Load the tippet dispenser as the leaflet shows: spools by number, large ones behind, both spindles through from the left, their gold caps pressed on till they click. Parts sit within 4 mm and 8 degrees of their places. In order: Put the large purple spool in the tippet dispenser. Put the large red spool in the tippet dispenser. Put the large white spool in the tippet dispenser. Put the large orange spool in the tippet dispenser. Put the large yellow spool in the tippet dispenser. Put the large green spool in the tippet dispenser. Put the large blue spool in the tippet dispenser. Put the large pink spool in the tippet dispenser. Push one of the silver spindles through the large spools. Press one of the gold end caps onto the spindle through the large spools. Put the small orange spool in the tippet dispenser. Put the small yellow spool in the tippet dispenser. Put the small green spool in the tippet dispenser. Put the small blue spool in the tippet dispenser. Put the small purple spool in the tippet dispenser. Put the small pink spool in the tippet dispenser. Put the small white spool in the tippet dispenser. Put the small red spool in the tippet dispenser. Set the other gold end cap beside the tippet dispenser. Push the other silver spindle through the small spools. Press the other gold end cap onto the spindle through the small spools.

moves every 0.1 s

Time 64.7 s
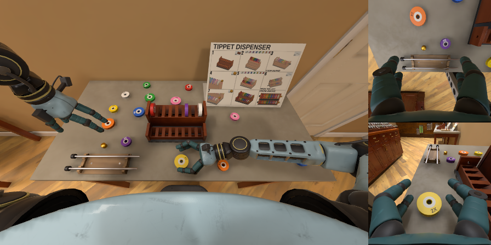C559 R497624281406532492491498600069t519457631i519543631m481542631r481457631e615574265 L415588300501600499600499500112t519566631i519434631m481434631r481566631e375530235 E500558

R501518498
R501510499
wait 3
R500500499
hold
hold
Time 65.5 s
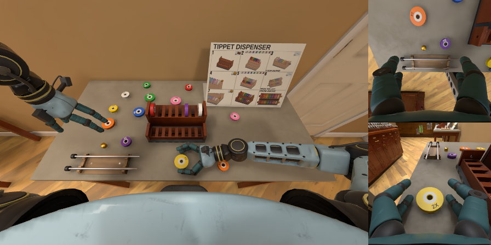C559 R497627281406532492491499600069t519457631i519543631m481542631r481457631e614577264 L415588300501600499600499500112t519566631i519434631m481434631r481566631e374530235 E500558

hold
hold
hold
R501500499
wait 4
L501500499
L505501498499498497500
L513502496498495492500
L524503495496490484500
L535502493494484477500e499503498
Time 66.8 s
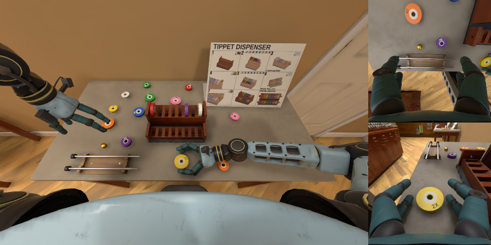C559 R497627281406532492491499600069t519457631i519543631m481542631r481457631e614577264 L418588299508600498600492505112t519566631i519434631m481434631r481566631e374531235 E500558

L546499494491477470500
L554493495487470464500
L560484500482463458500
L561474509477457453500
L557463520471450449500
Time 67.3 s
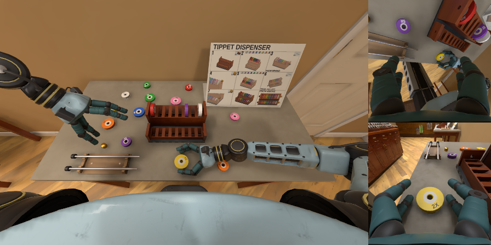C559 R497628281406532492491499600069t519457631i519543631m481542631r481457631e614577264 L441585299558581494572452550112t519566631i519434631m481434631r481566631e374534234 E500558

L545454534464444445500
L528450549456439443500
L506452564448436441500
L481463574441435440500e498511496
L455474578436435438500
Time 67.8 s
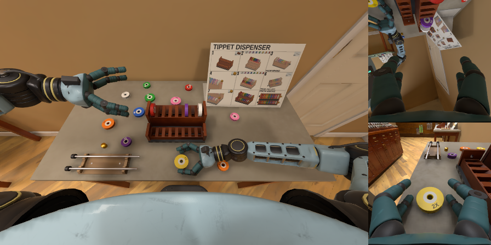C559 R497628281406532492491499600069t519457631i519543631m481542631r481457631e614577264 L452565320592523532470487595112t519566631i519434631m481434631r481566631e373536233 E500558

L431482576434437435500e499508488
L414492566434439432500
L405505551436442428500e501507482
L405521534439446426500
L412535517443450424500
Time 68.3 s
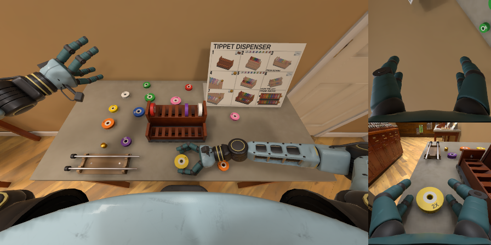C559 R497627281406532492491499600069t519457631i519543631m481542631r481457631e615576264 L418562347549510587463593510112t519566631i519434631m481434631r481566631e373538228 E500558

L425544502447455425500
R500499499500500500500 L441548489452459428500e501512484
L458547481457464433500e501513486
L473542477462469439500e500514486
L486536475467474445500
